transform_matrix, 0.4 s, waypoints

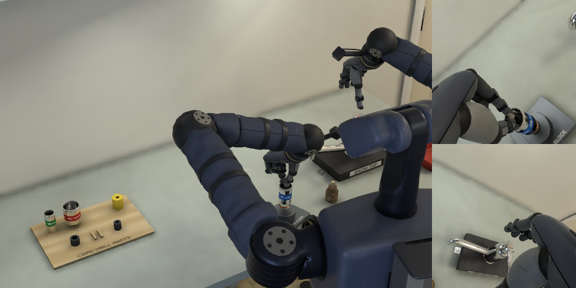R 640 -161 1171, 0 0 -100, 100 0 0, 96, tips 15 -12 123, 21 106 124, 4 106 125, -13 107 122, -28 104 102. L 540 51 994, 2 0 -100, -95 -31 -2, 0, tips 15 -36 124, 16 -55 126, 6 -45 63, -10 -43 56, -22 -42 51. Camera -918 562 2101, 82 -19 -54, -23 -97 -1
right matrix: 0.000 1.000 0.000 0.640 1.000 0.000 0.000 -0.161 0.000 0.000 -1.000 1.171; gripper: 0.096; thumb: 0.015 -0.012 0.123; index: 0.021 0.106 0.124; middle: 0.004 0.106 0.125; ring: -0.013 0.107 0.122; little: -0.028 0.104 0.102
left matrix: 0.309 -0.951 0.019 0.540 -0.951 -0.309 0.005 0.051 0.001 -0.020 -1.000 0.994; gripper: 0.000; thumb: 0.015 -0.036 0.124; index: 0.016 -0.055 0.126; middle: 0.006 -0.045 0.063; ring: -0.010 -0.043 0.056; little: -0.022 -0.042 0.051

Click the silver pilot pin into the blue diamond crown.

right matrix: 0.000 1.000 0.000 0.640 1.000 0.000 0.000 -0.160 0.000 0.000 -1.000 1.171
left matrix: 0.310 -0.951 0.020 0.542 -0.951 -0.310 0.005 0.052 0.002 -0.020 -1.000 1.017; gripper: 0.013; thumb: 0.016 -0.026 0.125; index: 0.015 -0.067 0.126; middle: 0.006 -0.042 0.067; ring: -0.009 -0.040 0.059; little: -0.022 -0.042 0.054
